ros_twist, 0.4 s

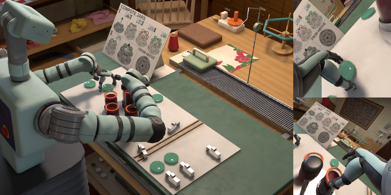R 557 26 145, 11 32 -94, 97 18 17, 49, tips 13 -2 104, 12 81 105, 6 37 62. L 550 294 23, 0 0 -100, -100 0 0, 72, tips 13 3 104, 18 -82 105, 4 -82 105. Base. Camera -345 -1130 1195, 50 63 -60, 77 -63 -1

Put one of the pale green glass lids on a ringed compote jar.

right_twist: {linear: {x: 0.001, y: -0.001, z: -0.001}, angular: {x: 0.00, y: 0.00, z: 0.00}}
right_gripper: {position: 0.070}
right_thumb: {thumb_x: -0.001, thumb_y: -0.018, thumb_z: 0.000}
right_index: {index_x: 0.011, index_y: 0.020, index_z: 0.001}
right_middle: {middle_x: -0.006, middle_y: 0.082, middle_z: 0.102}
left_twist: {linear: {x: 0.000, y: 0.000, z: 0.000}, angular: {x: 0.00, y: 0.00, z: 0.00}}
left_gripper: {position: 0.072}
left_thumb: {thumb_x: 0.000, thumb_y: 0.000, thumb_z: 0.000}
left_index: {index_x: 0.000, index_y: 0.000, index_z: 0.000}
left_middle: {middle_x: 0.000, middle_y: 0.000, middle_z: 0.000}
cmd_vel: {linear: {x: 0.000, y: 0.000}, angular: {z: 0.000}}
